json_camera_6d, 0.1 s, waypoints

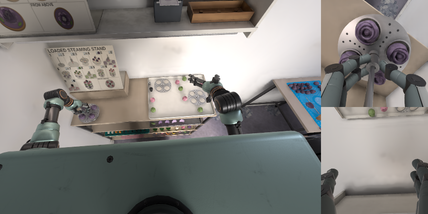R 237 -164 589, -7 -63 77, -100 7 -3, 126, tips 0 -75 146, 12 74 147, -12 74 147. L -559 27 791, -1 36 93, -83 52 -21, 11, tips 0 15 145, 12 -14 146, -12 -12 146. Base. Camera 1658, 0 -44 -90
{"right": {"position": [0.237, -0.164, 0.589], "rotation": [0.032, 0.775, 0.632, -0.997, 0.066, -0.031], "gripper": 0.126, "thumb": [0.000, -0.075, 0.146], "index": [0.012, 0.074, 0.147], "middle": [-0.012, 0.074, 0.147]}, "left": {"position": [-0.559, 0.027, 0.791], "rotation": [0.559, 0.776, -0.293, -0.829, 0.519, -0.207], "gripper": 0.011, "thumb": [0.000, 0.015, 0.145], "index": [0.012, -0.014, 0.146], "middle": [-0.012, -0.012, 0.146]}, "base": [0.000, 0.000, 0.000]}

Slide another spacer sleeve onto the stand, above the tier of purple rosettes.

{"right": {"position": [0.237, -0.164, 0.589], "rotation": [0.031, 0.775, 0.632, -0.997, 0.066, -0.032], "gripper": 0.126, "thumb": [0.000, -0.075, 0.146], "index": [0.012, 0.074, 0.147], "middle": [-0.012, 0.074, 0.147]}, "left": {"position": [-0.558, 0.028, 0.793], "rotation": [0.557, 0.780, -0.286, -0.831, 0.514, -0.214], "gripper": 0.000, "thumb": [0.000, 0.003, 0.140], "index": [0.012, -0.002, 0.141], "middle": [-0.012, -0.004, 0.143]}, "base": [0.000, 0.000, 0.001]}
